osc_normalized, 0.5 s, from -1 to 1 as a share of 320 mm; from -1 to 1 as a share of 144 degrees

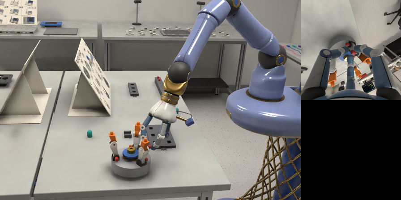R 588 305 938, 35 24 -91, 75 51 42, 18, tips 0 -15 145, 17 8 146, -16 8 146. Base. Camera 761 1308 1526, -14 -91 -39, -99 14 4

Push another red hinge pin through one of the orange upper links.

[-0.040, -0.019, -0.002, 0.000, 0.000, 0.000, 0.72, 0.000, 0.000, 0.000, -0.003, 0.000, 0.000, 0.004, 0.000, 0.000, 0.000, 0.000, 0.000]
